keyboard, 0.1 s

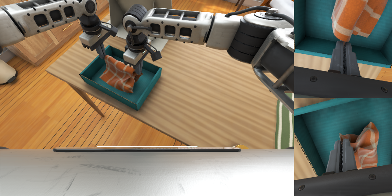R -35 429 349, -2 100 -3, -49 -4 -87, 2. L -201 430 436, -2 100 -4, -49 -4 -87, 2. Base. Head 0 63. Camera 521, 0 89 45, 100 0 0

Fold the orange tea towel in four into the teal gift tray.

R> d3 f7 w4 z2 L> d3 f7 w5 k1 x2
